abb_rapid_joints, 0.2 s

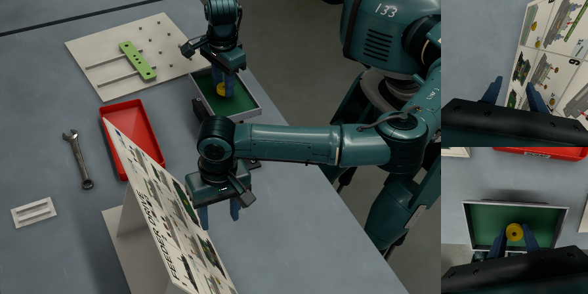R joints 104 40 -102 115 -81 84 62, 397 -134 145, -1 0 -100, 20 -98 0, 32. L joints 97 31 -97 65 -83 89 -61, 584 222 151, 0 -1 -100, 100 -8 0, 50. Torso joints 406. Base. Camera 933 973 1128, -31 -65 -69, -90 44 -2
T_ROB_R: MoveAbsJ [103.5,40.0,-101.6,114.9,-81.4,83.5,61.6], vmax, fine, tool0;
T_ROB_R: g_MoveTo 32.3;
T_ROB_L: MoveAbsJ [96.8,31.3,-97.0,65.1,-82.7,89.1,-61.4], vmax, fine, tool0;
T_ROB_L: g_MoveTo 50.3;
Set_torso [405.7];
Set_base [0.0,0.0,0.0];

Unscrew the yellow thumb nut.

T_ROB_R: MoveAbsJ [101.7,40.6,-99.5,115.0,-82.2,84.6,31.2], vmax, fine, tool0;
T_ROB_R: g_MoveTo 0.4;
Set_base [-0.1,-0.1,0.0];
